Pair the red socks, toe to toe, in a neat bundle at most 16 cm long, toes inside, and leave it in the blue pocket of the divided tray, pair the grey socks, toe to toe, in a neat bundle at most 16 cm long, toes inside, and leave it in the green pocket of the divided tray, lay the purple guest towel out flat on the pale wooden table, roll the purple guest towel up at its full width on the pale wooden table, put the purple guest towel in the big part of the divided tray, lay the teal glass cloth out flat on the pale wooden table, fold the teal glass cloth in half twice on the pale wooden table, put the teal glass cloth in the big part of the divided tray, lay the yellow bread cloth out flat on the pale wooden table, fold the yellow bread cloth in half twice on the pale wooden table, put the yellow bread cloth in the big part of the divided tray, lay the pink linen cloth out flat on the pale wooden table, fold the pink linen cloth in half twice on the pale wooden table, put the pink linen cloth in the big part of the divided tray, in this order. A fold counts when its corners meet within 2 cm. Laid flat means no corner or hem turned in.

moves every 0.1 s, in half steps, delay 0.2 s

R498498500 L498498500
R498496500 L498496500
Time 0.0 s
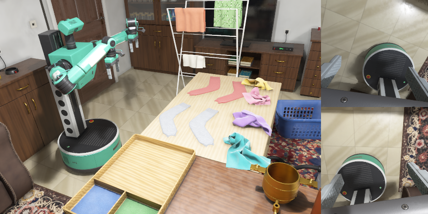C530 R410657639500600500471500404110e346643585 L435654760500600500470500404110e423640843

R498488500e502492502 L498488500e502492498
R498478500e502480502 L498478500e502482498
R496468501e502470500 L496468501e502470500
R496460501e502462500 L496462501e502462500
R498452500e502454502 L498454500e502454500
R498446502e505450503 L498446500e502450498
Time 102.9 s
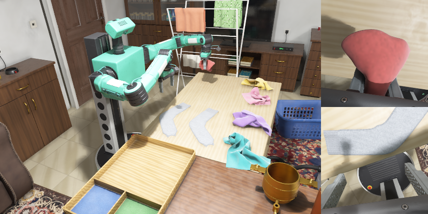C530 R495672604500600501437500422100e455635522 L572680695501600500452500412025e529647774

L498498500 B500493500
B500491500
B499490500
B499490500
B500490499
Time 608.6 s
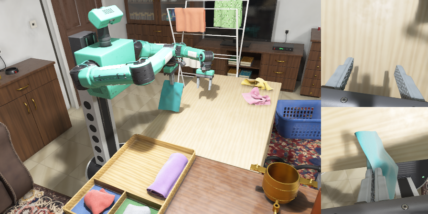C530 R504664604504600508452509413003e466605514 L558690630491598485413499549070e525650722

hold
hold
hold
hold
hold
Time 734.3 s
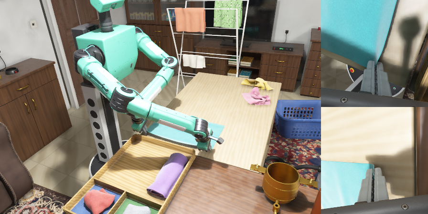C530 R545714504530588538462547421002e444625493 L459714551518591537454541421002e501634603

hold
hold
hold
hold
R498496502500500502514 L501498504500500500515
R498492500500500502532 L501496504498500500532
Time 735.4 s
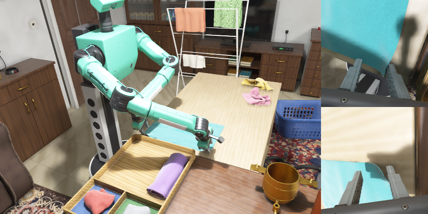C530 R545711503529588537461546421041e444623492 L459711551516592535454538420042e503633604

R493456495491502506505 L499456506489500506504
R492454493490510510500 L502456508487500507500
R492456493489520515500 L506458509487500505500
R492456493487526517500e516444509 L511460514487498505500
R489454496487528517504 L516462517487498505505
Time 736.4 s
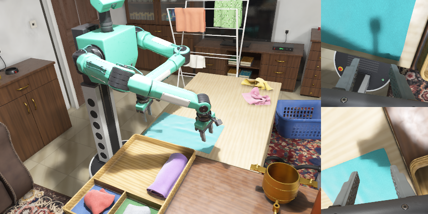C530 R540689500514598513428519433053e447597493 L465691557507599513452515413051e522622619

R491470506492516512500 L520476516493500504500
R495484505 L510488510
R496494501498502502500
hold
hold
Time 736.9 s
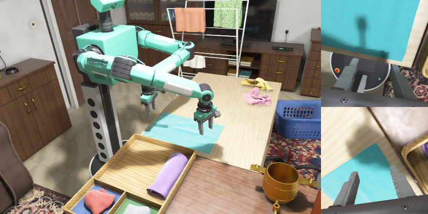C530 R539683501507600506420509441053e449592496 L470686560504600508452509413054e528619626

hold
hold
R499498506 L498498502
R499498506
hold
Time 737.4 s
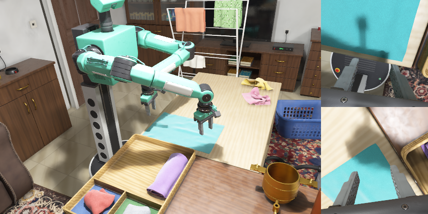C530 R539683501507600506420509441053e449591496 L470686560504600508452509413054e528619625

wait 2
L495498503499498504500
L487500505498496509500
L479500507499492516500e506508511
L469500507501490522500e507504513
Re504512499 L460496506500486531500e510504516
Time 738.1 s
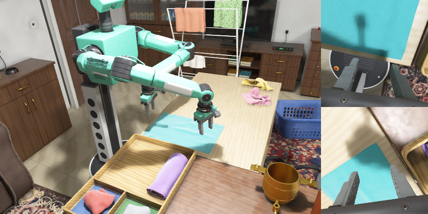C530 R539683501507600506420509441053e449592496 L468686561500600508453507412054e528621627

L450494505500482537500e510510520
L446488503499476543500e514512526
L442476498500470549500e514512528
L439464493501466555500e517516533
L439452484503460561500e516518535
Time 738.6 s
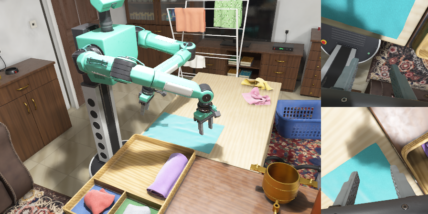C530 R539683501507600506420509441053e449592496 L457684561468595505468494405054e531622632

L446440475504454565500e517518539
L460428464504446569500e517518543
L477418452507440570500e518522547
L500408441511434571500e517522550
L526404431514430573500e515522550
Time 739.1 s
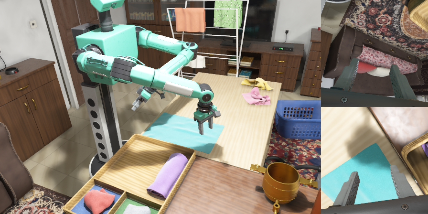C530 R539683501507600506420509441053e449592496 L443670554424564485513492401054e535625641

L557406422518424576500e515522552
L589418420522420575500e515520552
L618432422526416574500e513520552
L645452430530414573500e511518551
L666474442536414574500
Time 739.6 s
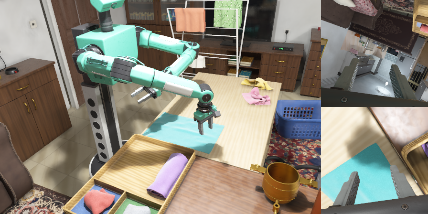C530 R539683501507600506420509441053e449592496 L457648534424518438564534431054e539628653

L678500462540414571500
L682524482542414571500e508510545
L677548507543416568500e505510544
L666568530547420566500e505506542
L650578552548424563500e506500538
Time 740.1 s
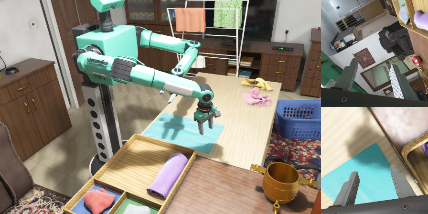C530 R539683501507600506420509441053e449592496 L501647523479515403551586502054e542630665

R498498502 L624584572550428561500e505496534
L600584585551432559500e504492530
L573576595551438555500e503488524
L550570600550442553500e505488522
L530556602547448549500
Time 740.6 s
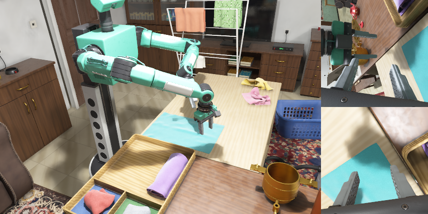C530 R539683501507600506420509441053e449592496 L534668539520556420481583553054e543629675

L513546599545454546500
L500532596544460542500
L491522590540466536500
L483512581538472533500
L481506574533476530500
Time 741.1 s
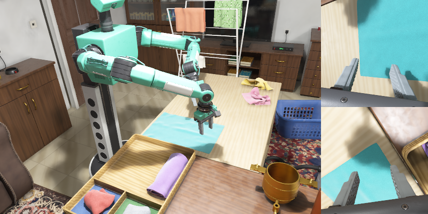C530 R539683501507600506420509441053e449592496 L540680564515589458431540560054e544625680

L479498564530480524500
L481494555525484519500
L483492545520488516500
L487494534515492513500
L490496522512494508500
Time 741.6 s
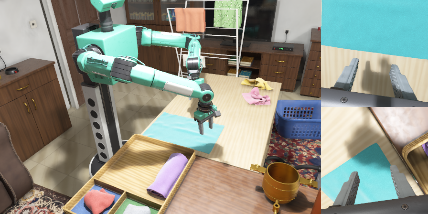C530 R539683501507600506420509441053e449592496 L535681581500599484414508551054e545623683

L494496511507496505500
hold
hold
hold
hold
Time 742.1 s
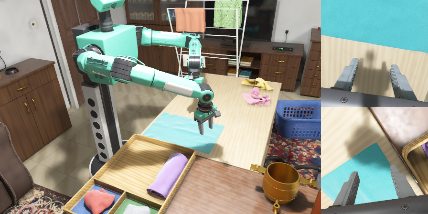C530 R539683501507600506420509441053e449592496 L534681585495599491412500548054e545622683

hold
L496500501
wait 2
L498498500
hold
R498498500500502500500
R491500504500506500500
R482502510500512502500
R470502515500522502500
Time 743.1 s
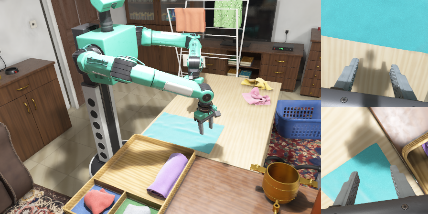C530 R539683501507600505419509442053e448592495 L534681585495599491412500548054e545622682

R461504519500530502500e478504482
R456506522502534502500e473506479
R454508522503536503500e473508479
R454506522503534503500e475508481
R454506522501534504500e476506483
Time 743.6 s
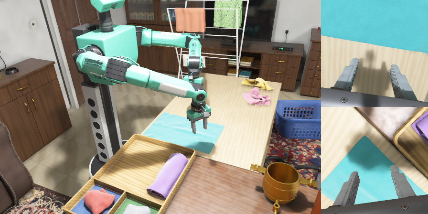C530 R529685506506600505407508465053e442591491 L533681585495599491412500548054e545622682

R456506522501534504500
R458504523501534504500
R458506521503534503500e481500490
R456506524502536502500e476512485
R455504520500536502500e476510485
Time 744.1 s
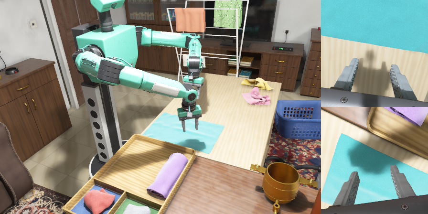C530 R518687512505600504400505495053e435590487 L534681585495599491412500548054e545622682

R455502520501534504500
R455502520501534504500
R456506524503534503500e481506490
R456506524503534503500e479518486
R456506524501534504500e479518486
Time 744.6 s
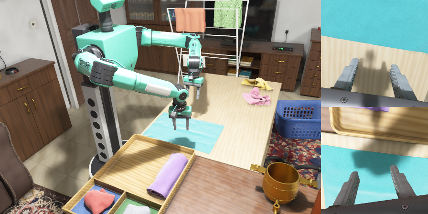C530 R507688517504600504404503527053e429590483 L534681585495599491412500548054e545622682

R463504520500528502500e488508492
R473506518500522502500
R486504511500512502500
R493502506
hold
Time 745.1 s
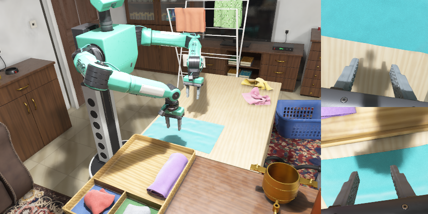C530 R499690521503600504412500548053e425591481 L533681585495599491412500548054e545622682

R498498500500500500500
hold
hold
hold
R498498498
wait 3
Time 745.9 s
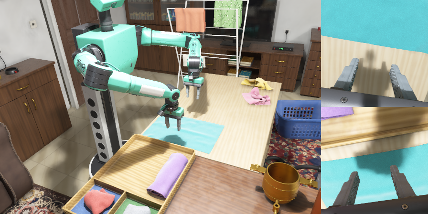C530 R499690521502600504412500548053e425591481 L534681585495599491412500548054e545622682

R501510504 L498516498
R502522508 L497538495502502498500
R501538512498502500500 L494562489503502497500
R501544516496502501500 L492572483505502497500
R499546515496502501500 L492576483505502497500
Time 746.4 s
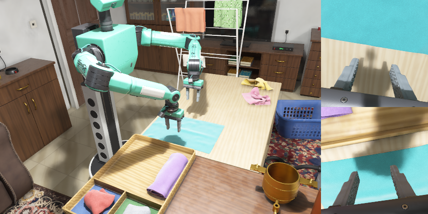C530 R499695522502600504412500548053e427594482 L533688584496600492413500549054e544625680

R499542513496502501500e522534508 L493568485505502495500
R496540511e513546503 L494560491505502495500
R500536510498502500500e513538505 L494550493505502495500
R501532506496502501500e518530508 L499544496505500497500
R501528504e518524508 L500536498503500497500
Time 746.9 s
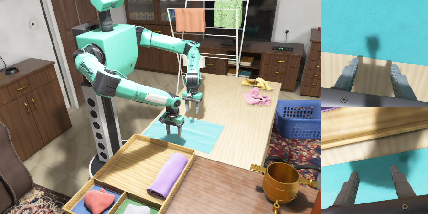C530 R499706525501600501413500550053e432602483 L532706580499600497414500550054e542634672

R500524502e514516507 L502530502
R498524500 L499530504
R498518500 L499522504
R498514500500500500500 L498514502
R498512502 L496510501
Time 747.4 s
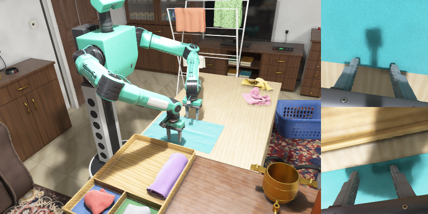C530 R500713525501600500414501550053e434606484 L532714580500600499414500550054e541638670

R498508502 L496506501
hold
R498500502
hold
hold
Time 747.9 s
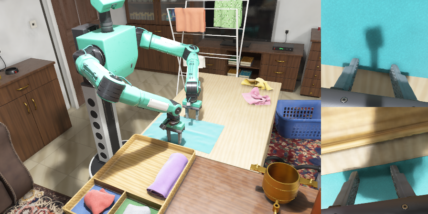C530 R500715525500600500414500550053e435607485 L532716580500600499414501550054e540639670

hold
R500500500 L500500502
R500502500 L500502502
R498504502 L498504500
R498504502 L498504500
R498504502 L498504502
R498502500500500500494 L498504502500500500490
R498502500 L498504502500500500490
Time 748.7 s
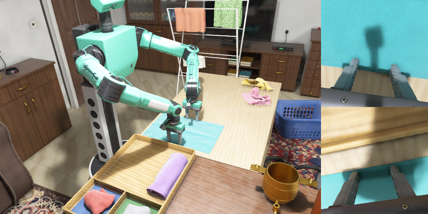C530 R500716525500600500414500550053e435608485 L532717580500600499414501550054e540639670

R500504500500500500497 L500504502502500500503
hold
R498504502500500500490 L498504502500500500490
R498502502500500500490 L498504502500500500490
R498502502500500500504 L498504502500500500490
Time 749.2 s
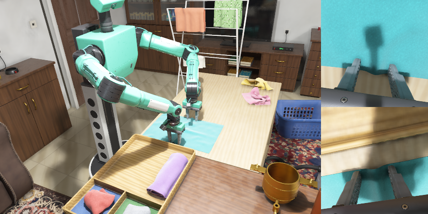C530 R500716525500600500414500550037e435608485 L532717580500600500414500550047e540639670

L500504502500500500503
hold
hold
R498504500500500500490 L498502502500500500490
R498504500500500500490 L498504502500500500490
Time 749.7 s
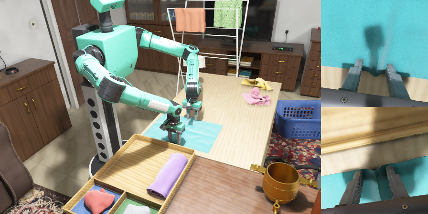C530 R500716525500600500414500550040e435608485 L532717580500600499414500551040e540639670

R498502502500500500490
R497502503500500500503 L498504502500500500504
hold
R498504500
R498504500500500500490 L498502502500500500490
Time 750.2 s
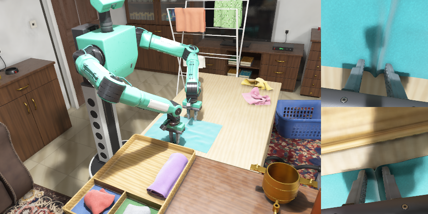C530 R500716525500600500413500550033e435609485 L532717580500600499414500551034e540639670

R498502500500500500490 L498502502500500500490
L500504502
R498504500500500500503 L500504502500500500503
R498504500498500500495 L498504502500500500494
R498502500498500500490 L498504502500500500490
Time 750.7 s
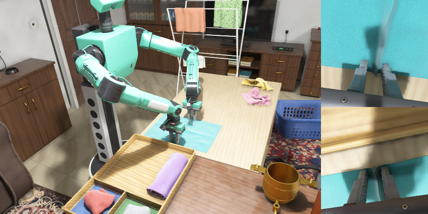C530 R500716525501600500413500550026e435609485 L532717580500600499414500551027e540639670

R498502500500500500500 L498504502500500500496
R498504500500500500504 L500504502500500500503
R498504500500500500495 L500502502500500500492
R497504503500500500490 L498504502500500500490
L498504502502500500493
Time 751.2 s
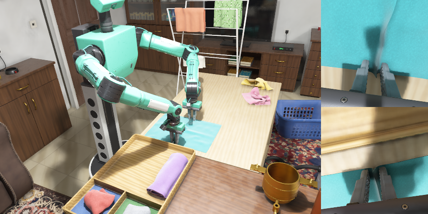C530 R500716525500600500413501550018e435609485 L532717580500600499414500551020e540640670

L498504502502500500503
R498502500500500500503 L500502502
hold
R498504502500500500493 L501504504500498498493
R497504503500500500493 L501504504500498498493
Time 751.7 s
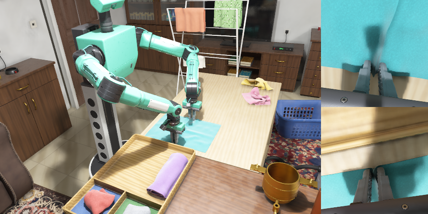C530 R500716525501600500413501550014e435609485 L532717580500600500414500551014e540639669

L501504504500500500500
R498502500500500500505 L500504502500500500505
R498502500500500502495 L500504502500500500495
R498504500 L498504502
hold
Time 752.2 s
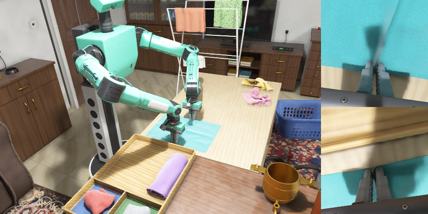C530 R500716525501600500413501550004e435609485 L532717580500600499414501550007e540640670

hold
L498502502
hold
L498504502
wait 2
R496492501 L498492502
R497480503 L498480502
R498464502 L501464504
R501450504 L499452504
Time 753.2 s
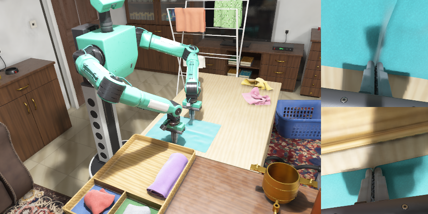C530 R500716525500600500413500550002e434608485 L532716580500600500414501551003e540639670

R500444502 L501444504
R500444500e493468497 L502444502500498502500
R498448500 L504446501
R500446500 L504446499
R504446499 L502446500
